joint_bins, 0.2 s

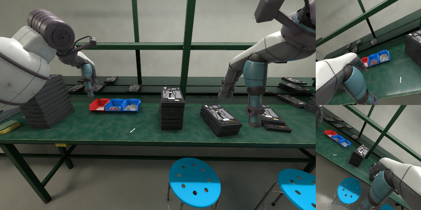R joints 118 52 -40 134 78 -115 67, 568 -197 355, 0 0 -100, 100 0 0, 119, tips 21 -13 152, 30 130 154, 6 130 155. L joints 107 47 -38 104 53 -106 50, 801 303 305, 1 -7 -100, -97 -25 1, 59, tips 22 -2 153, 21 -109 155, 8 -55 93. Torso joints 280. Camera 269 2 508, 88 2 -47, 2 -100 0

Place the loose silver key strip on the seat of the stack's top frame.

129 128 128 127 128 127 128 255 128 128 128 128 128 128 128 128 128 125 125 115 131 116 130 163 98 128 123 127 129 134 121 128 128 128 126
